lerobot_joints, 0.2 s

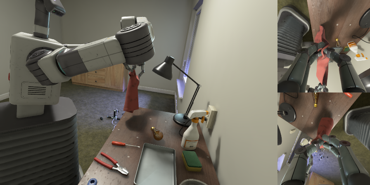R joints 128 47 -93 105 -76 97 66, 493 -157 1122, 16 -1 -99, -98 13 -16, 0, tips 0 -8 145, 12 3 146, -12 4 146. L joints 103 15 -86 52 -62 91 -7, 629 -26 1034, -25 -41 -88, 71 -69 12, 0, tips 0 6 146, 12 -5 147, -12 -4 147. Torso joints 204. Camera 49 -885 1297, 54 77 -35, 83 -54 9
{"right_j1.pos": 127.9, "right_j2.pos": 47.0, "right_j3.pos": -93.3, "right_j4.pos": 104.8, "right_j5.pos": -75.7, "right_j6.pos": 97.3, "right_j7.pos": 65.8, "right_grip.pos": 0, "right_thumb_x.pos": 0.0, "right_thumb_y.pos": -8.2, "right_thumb_z.pos": 145.1, "right_index_x.pos": 11.5, "right_index_y.pos": 3.3, "right_index_z.pos": 146.0, "right_middle_x.pos": -11.5, "right_middle_y.pos": 4.2, "right_middle_z.pos": 146.2, "left_j1.pos": 102.8, "left_j2.pos": 15.0, "left_j3.pos": -86.3, "left_j4.pos": 52.4, "left_j5.pos": -62.4, "left_j6.pos": 91.1, "left_j7.pos": -6.8, "left_grip.pos": 0, "left_thumb_x.pos": 0.0, "left_thumb_y.pos": 5.7, "left_thumb_z.pos": 146.2, "left_index_x.pos": 11.5, "left_index_y.pos": -4.8, "left_index_z.pos": 147.2, "left_middle_x.pos": -11.5, "left_middle_y.pos": -4.4, "left_middle_z.pos": 147.2, "t1.pos": 204.0}

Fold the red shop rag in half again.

{"right_j1.pos": 128.8, "right_j2.pos": 43.7, "right_j3.pos": -96.0, "right_j4.pos": 105.2, "right_j5.pos": -79.8, "right_j6.pos": 99.0, "right_j7.pos": 79.7, "right_grip.pos": 0, "right_thumb_x.pos": 0.0, "right_thumb_y.pos": 20.2, "right_thumb_z.pos": 127.2, "right_index_x.pos": 11.5, "right_index_y.pos": -18.1, "right_index_z.pos": 133.9, "right_middle_x.pos": -11.5, "right_middle_y.pos": -17.4, "right_middle_z.pos": 133.9, "left_j1.pos": 106.8, "left_j2.pos": 18.4, "left_j3.pos": -87.3, "left_j4.pos": 59.1, "left_j5.pos": -68.5, "left_j6.pos": 85.9, "left_j7.pos": -4.6, "left_grip.pos": 0, "left_thumb_x.pos": 0.0, "left_thumb_y.pos": -25.0, "left_thumb_z.pos": 125.8, "left_index_x.pos": 11.5, "left_index_y.pos": 19.2, "left_index_z.pos": 133.6, "left_middle_x.pos": -11.5, "left_middle_y.pos": 19.9, "left_middle_z.pos": 133.5, "t1.pos": 204.1}
